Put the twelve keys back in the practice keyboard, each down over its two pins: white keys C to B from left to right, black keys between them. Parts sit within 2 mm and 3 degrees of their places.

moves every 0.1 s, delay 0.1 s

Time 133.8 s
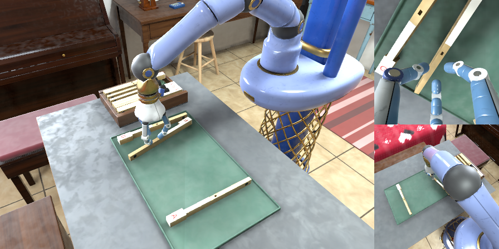C540 R471651420499600500567500425030t500477647i520512647m480511646e538549447

R501510500
R500513500
R500513500
R500510500
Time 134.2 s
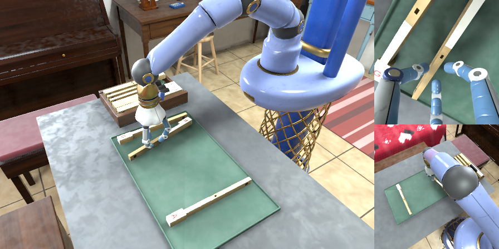C540 R472657420500600500567500426030t500477647i520512647m480511646e536552446

R500507501
R500504501
R500501500
hold
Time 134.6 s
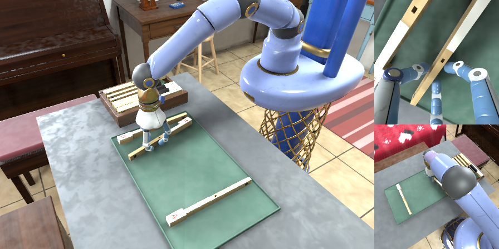C540 R472659420500600500567500425030t500477647i520512647m480511646e536553446

Rt500503500i498498500m502499500
Rt500505500i496497500m504498500
Rt500505500
Rt500505500i496498500m504498500
Rt500505500i496498500m504498500
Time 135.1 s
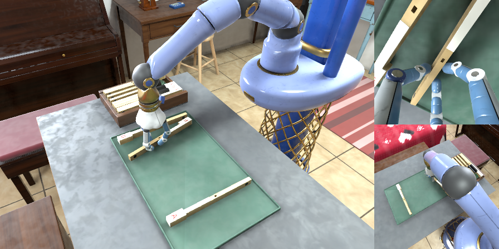C540 R472659420500600500567500425022t500482647i517509647m483510646e536553446

Rt500500499i496498500m504498500
Rt500499499i500499500m504497500
Rm505496500
hold
